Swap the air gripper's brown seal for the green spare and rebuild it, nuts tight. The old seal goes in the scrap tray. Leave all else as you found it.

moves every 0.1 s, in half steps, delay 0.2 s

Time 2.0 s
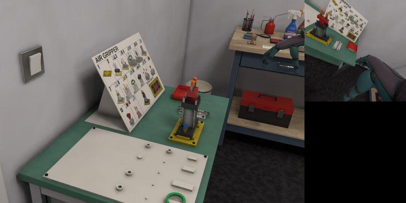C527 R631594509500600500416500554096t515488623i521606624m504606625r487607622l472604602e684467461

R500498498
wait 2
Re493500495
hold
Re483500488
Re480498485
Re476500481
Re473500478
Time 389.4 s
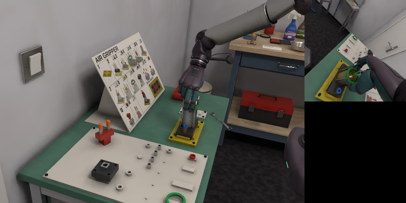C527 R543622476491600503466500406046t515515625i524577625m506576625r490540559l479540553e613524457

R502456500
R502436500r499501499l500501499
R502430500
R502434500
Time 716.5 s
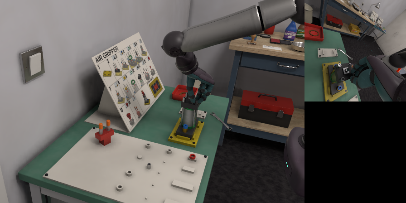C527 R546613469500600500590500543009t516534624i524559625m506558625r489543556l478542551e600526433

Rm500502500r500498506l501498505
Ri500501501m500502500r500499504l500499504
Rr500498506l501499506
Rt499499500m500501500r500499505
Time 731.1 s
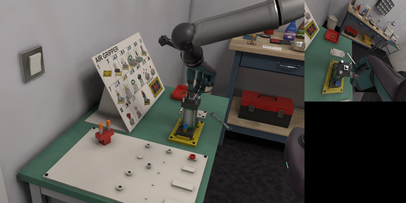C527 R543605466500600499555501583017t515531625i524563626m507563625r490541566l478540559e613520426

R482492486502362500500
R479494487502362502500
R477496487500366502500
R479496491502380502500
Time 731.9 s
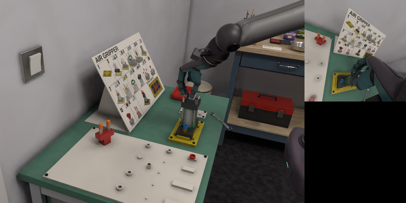C527 R537604462501600500426501567017t515531625i524563626m507563625r490541566l478540559e638515430

R484498500499426504500
R484498498500426502500
R479500491500420502500
R476504485500412502500e456506531
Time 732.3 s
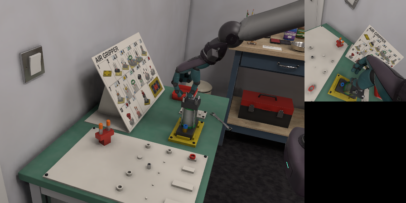C527 R534604461501600500405501530017t515531625i524563626m507563625r490541566l478540559e636515431

R469508474499404504500
R462518453499390504500
R452528431498378504500
R446536414498368502500
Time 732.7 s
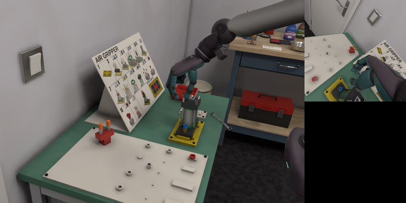C527 R530606458501600501402502483017t515531625i524563626m507563625r490541566l478540559e628516436

R446540406498364502500
R446542402498362502500
R448544405498364502500
R451552411498364500500
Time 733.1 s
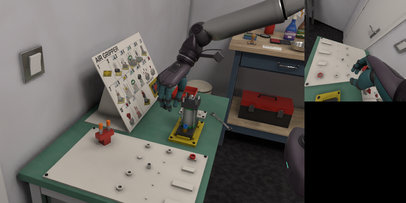C527 R521611445501600501437501422017t515531625i524563626m507563625r490541566l478540559e609523446

R456562420498364500500
R463578431498364500500
R469588442498368500500
R476592453500376500500
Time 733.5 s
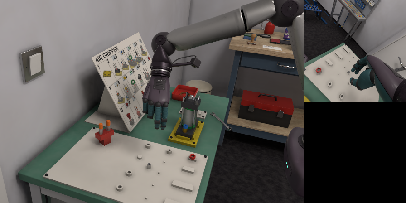C527 R513620431500600501508501400017t515531625i524563626m507563625r490541566l478540559e586538451

R481584463500390500500e400612449
R485568472500412500500
R490548481500438500500
R495528489500464500500
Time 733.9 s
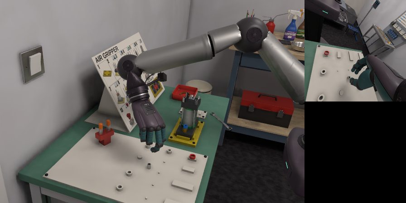C527 R508634423500600500568500427017t515531625i524563626m507563625r490541566l478540559e569556445

R499512496500482500500
hold
hold
hold
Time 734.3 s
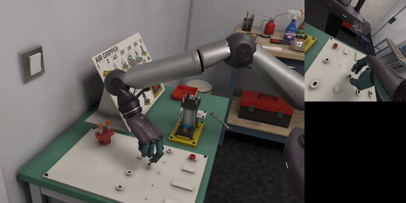C527 R507639421500600500582500443017t515531625i524563626m507563625r490541566l478540559e566561442

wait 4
R504498501
hold
R504498502
hold
hold
hold
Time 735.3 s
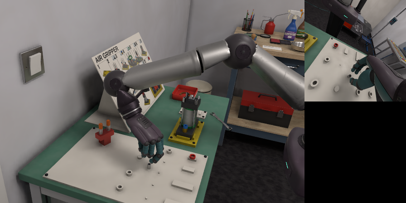C527 R507639421500600500582500443017t515531625i524563626m507563625r490541566l478540559e566561442

R504514501500498500500
R504530499
R504540499
R504536499500498500500
R504524501
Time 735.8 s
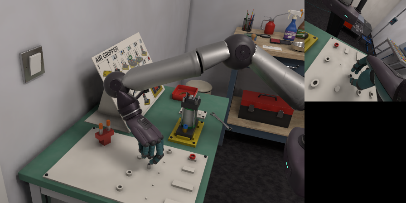C527 R507641421500600500583500444017t515531625i524563626m507563625r490541566l478540559e565562442

hold
hold
hold
hold
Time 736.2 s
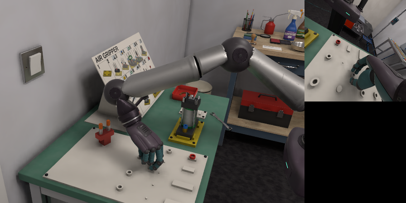C527 R507645421500600500583500445017t515531625i524563626m507563625r490541566l478540559e564564442

Rt500507500i500494500m500494500
hold
Ri500494500
Rt500506500i500494500m500494500
Ri500494500m500494500
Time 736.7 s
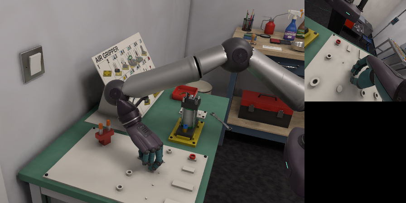C527 R507646421500600500583500445007t515536625i524558626m507558626r490541566l478540559e564564442

Rt500502499i499496499m499499499
Rt501507497m499498498
Rt501512495i498497497m499497497r500500497l501500498
Rt502510496i499497498
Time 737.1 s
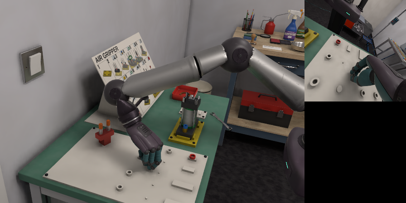C527 R507646421500600500583500445003t514537625i524554626m506556626r490541566l478540559e564564442

Rt501508497i499495498l501501497
Rt501507498m500496498r500500497
Rl501500498
Rt501508498r500500497l500500498
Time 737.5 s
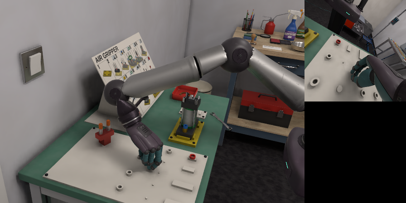C527 R507646421500600500583500445001t515540624i524555625m506556625r490541563l479540557e564564442

hold
Rr500501497l500500498
R502496500
R502482500r500501498l500501498
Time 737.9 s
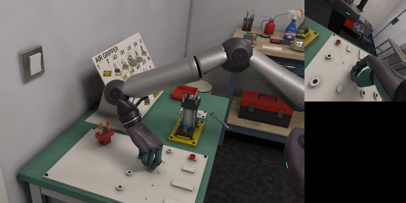C527 R507646421500600500583500445001t515540624i524555626m506556625r490540560l479540554e564564442

R502462502
R512436518500504502500
R524418535500508500500m500497499r500501499l500501499
R542410562500512500500
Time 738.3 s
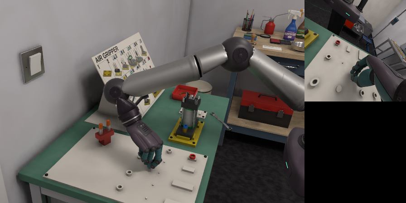C527 R507643421500600500583500445001t515540624i524555626m506556625r490541558l478541552e565561443

R556410584500516500500
R566412597500518500500
R571412604500520500500
R573414606500522500500
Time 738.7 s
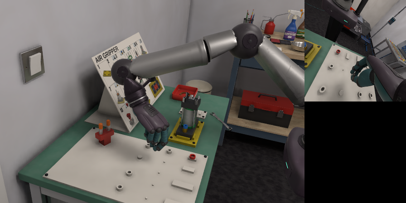C527 R514629431500600500579500439001t515540624i524555626m506556625r490542557l478542552e575549449

R573414606500522500500
R575418608500522498500
R577422609500520498500e572450521
R582436611500516498500
